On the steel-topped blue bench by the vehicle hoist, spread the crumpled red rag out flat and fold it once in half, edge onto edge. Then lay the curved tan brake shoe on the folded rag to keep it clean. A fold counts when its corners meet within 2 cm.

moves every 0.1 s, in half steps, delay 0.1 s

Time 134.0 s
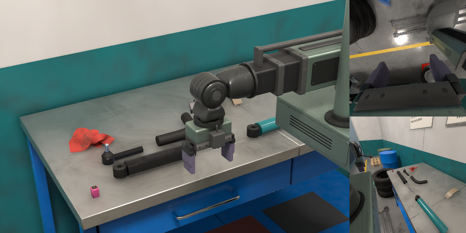C527 R511671520500600500589500545094e533622530

hold
B500504500
B500515500
B500529500
B500543500
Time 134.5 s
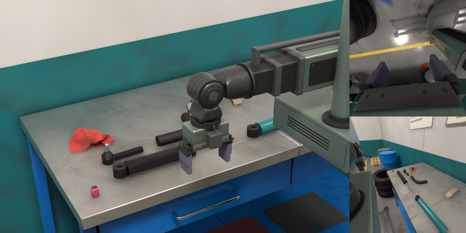C527 R507671518500600500589500545094e531622529

B500552500
B500558500
B500559500
B500556500
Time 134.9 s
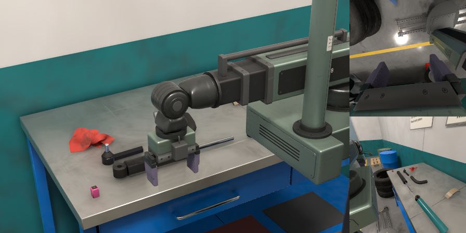C527 R486671507500600500589500545094e512622519

B500549500
B500540500
B500527500
B500513500
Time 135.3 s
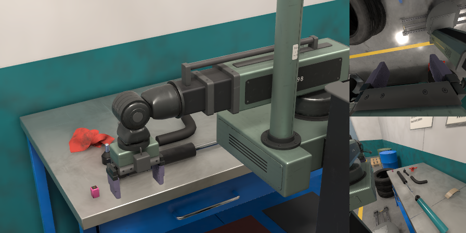C527 R467671498500600500589500545094e492622509

hold
hold
hold
hold
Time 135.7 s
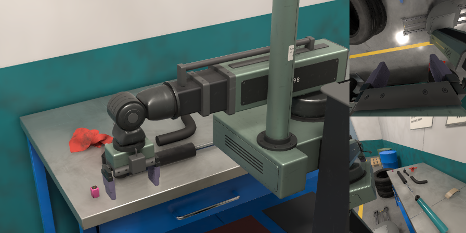C527 R466671497500600500589500545094e489622508

hold
R479500546499494497466
R458500593497490497500
R449500611495488496500
R450500609498488495500
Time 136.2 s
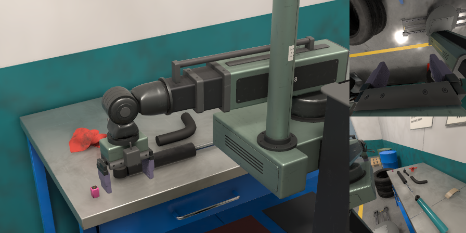C527 R462671507501600499588499548094e485622516

R450500607500488496500
R450500609497488497500
R449500611497488497500
R452500610500488496500
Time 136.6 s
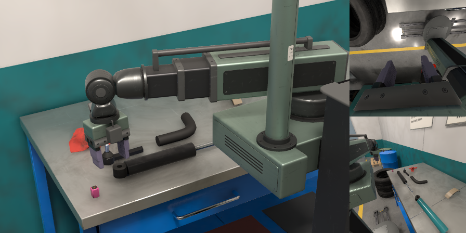C527 R451671531505600495583498556060e473622536

R452500610498488495500
R450500609497488497500
R450500609497486497500
R450500609497486497500
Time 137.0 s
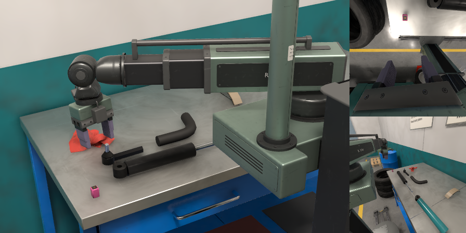C527 R440671555509599493577497564060e460622556

R450498609497488497500
R449498611497488497500
R449498611497488497500
R450498609497488497500
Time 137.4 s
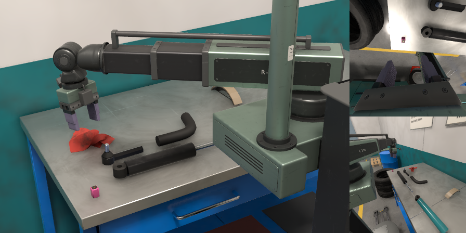C527 R429670578512599491570498571060e447622577

R450498609497488497500
R450498609497488497500
R452498610495488496500
R452498610495488496500
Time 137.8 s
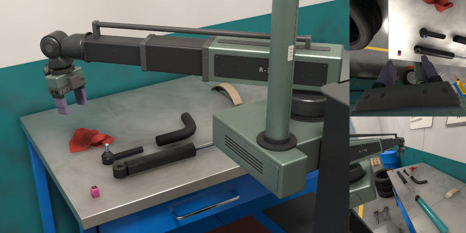C527 R417670602516598489563498577060e433622599

R450498607497488497500
R453498600496488499500
R471498562
R492500520
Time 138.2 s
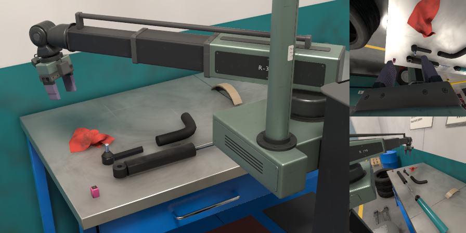C527 R407670626520597487556500583060e420622622

hold
hold
hold
hold
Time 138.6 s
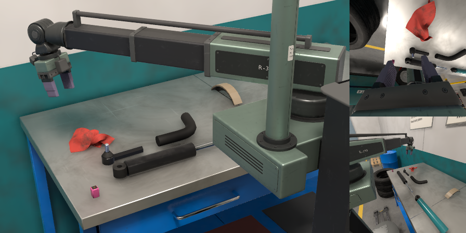C527 R406670628520597487555500583060e419622624

R500502500
R500512500e497512501
R500526500e497526501
R498538499e498538499
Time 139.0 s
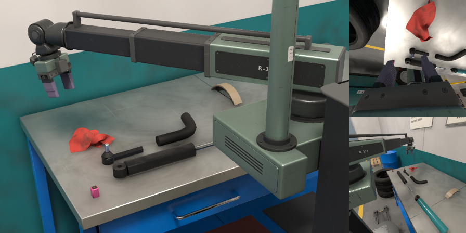C527 R406671628520597487555500583060e419623624

R498548499e498542499
R500558500e503544497
R500554500e501544498
R500554500499500497500e500544500
